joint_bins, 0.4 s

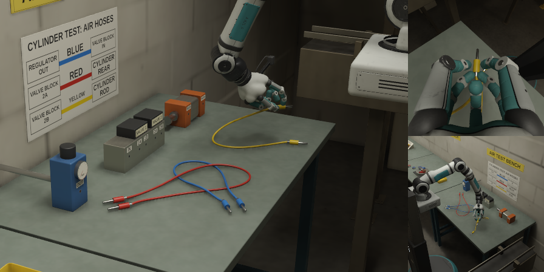R joints 13 65 90 135 -63 120, 458 -258 123, -52 -53 -67, -5 80 -60, 23, tips 0 -28 146, 27 -9 147, 8 6 145, 12 -17 94, -8 -6 145. Torso joints 912. Base. Camera -55 1714 826, 33 -87 -37, -93 -37 3

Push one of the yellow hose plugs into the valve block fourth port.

109 115 153 94 150 129 35 128 128 128 128 128 128 128 128 128 128 128 128 128 128 128 128 128 128 128
